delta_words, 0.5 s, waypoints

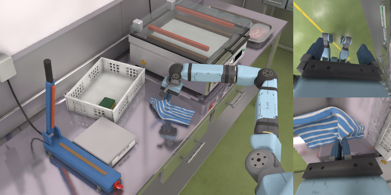R 118 1128 1282, -18 98 7, -91 -20 36, 8. L -30 1041 435, 0 100 0, -15 0 99, 94. Camera 2071, 1 66 75, 100 -1 0

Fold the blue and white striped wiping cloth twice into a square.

R left 7 up 1 near 2 tipaway 0 close 1 L right 0
